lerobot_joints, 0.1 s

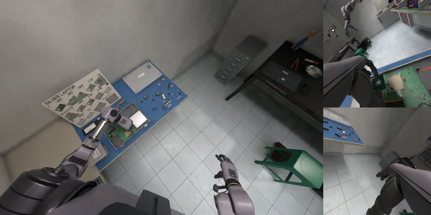R joints -52 28 136 1 -46 27, 230 -330 976, 0 0 -100, 100 0 0, 96, tips 15 -12 123, 26 105 124, 5 106 125, -16 106 122, -40 102 103. L joints -12 27 100 65 -91 -96, 278 311 862, -1 -3 -100, 17 98 -3, 19, tips 15 -22 108, 23 -68 109, 5 -44 65, -12 -42 58, -28 -39 53. Torso joints 622. Base. Head 19 69. Camera 213 18 1709, 34 12 -93, 32 -95 0
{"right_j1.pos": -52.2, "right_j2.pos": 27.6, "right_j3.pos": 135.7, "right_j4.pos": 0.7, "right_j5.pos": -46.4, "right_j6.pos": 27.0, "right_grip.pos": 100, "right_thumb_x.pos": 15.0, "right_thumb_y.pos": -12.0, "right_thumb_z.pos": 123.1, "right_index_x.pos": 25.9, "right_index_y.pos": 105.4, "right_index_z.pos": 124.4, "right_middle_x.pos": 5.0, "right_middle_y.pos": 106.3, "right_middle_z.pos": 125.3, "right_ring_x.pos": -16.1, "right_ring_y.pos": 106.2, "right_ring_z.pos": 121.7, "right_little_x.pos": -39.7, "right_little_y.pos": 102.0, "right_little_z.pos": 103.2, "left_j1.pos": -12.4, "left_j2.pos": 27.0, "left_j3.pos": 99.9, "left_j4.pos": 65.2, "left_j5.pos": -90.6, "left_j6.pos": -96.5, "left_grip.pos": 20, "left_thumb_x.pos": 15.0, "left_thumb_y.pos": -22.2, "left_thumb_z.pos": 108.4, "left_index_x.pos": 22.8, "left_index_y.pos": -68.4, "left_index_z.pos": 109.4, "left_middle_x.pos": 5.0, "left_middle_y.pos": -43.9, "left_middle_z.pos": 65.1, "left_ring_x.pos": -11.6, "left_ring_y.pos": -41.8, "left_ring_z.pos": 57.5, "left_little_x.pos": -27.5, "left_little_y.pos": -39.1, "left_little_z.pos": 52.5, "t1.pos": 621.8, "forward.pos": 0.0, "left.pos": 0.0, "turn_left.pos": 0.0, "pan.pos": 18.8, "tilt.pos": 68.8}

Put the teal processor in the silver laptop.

{"right_j1.pos": -52.1, "right_j2.pos": 27.5, "right_j3.pos": 135.7, "right_j4.pos": 0.6, "right_j5.pos": -46.5, "right_j6.pos": 26.9, "right_grip.pos": 100, "right_thumb_x.pos": 15.0, "right_thumb_y.pos": -12.0, "right_thumb_z.pos": 123.1, "right_index_x.pos": 25.9, "right_index_y.pos": 105.4, "right_index_z.pos": 124.4, "right_middle_x.pos": 5.0, "right_middle_y.pos": 106.3, "right_middle_z.pos": 125.3, "right_ring_x.pos": -16.1, "right_ring_y.pos": 106.2, "right_ring_z.pos": 121.8, "right_little_x.pos": -39.7, "right_little_y.pos": 102.0, "right_little_z.pos": 103.2, "left_j1.pos": -13.5, "left_j2.pos": 25.9, "left_j3.pos": 97.3, "left_j4.pos": 63.6, "left_j5.pos": -94.4, "left_j6.pos": -105.3, "left_grip.pos": 4, "left_thumb_x.pos": 15.4, "left_thumb_y.pos": -25.8, "left_thumb_z.pos": 107.0, "left_index_x.pos": 21.8, "left_index_y.pos": -63.2, "left_index_z.pos": 107.4, "left_middle_x.pos": 5.0, "left_middle_y.pos": -44.0, "left_middle_z.pos": 65.0, "left_ring_x.pos": -11.4, "left_ring_y.pos": -41.0, "left_ring_z.pos": 58.3, "left_little_x.pos": -27.1, "left_little_y.pos": -38.4, "left_little_z.pos": 53.2, "t1.pos": 621.7, "forward.pos": 0.1, "left.pos": 0.0, "turn_left.pos": 0.0, "pan.pos": 18.8, "tilt.pos": 68.8}
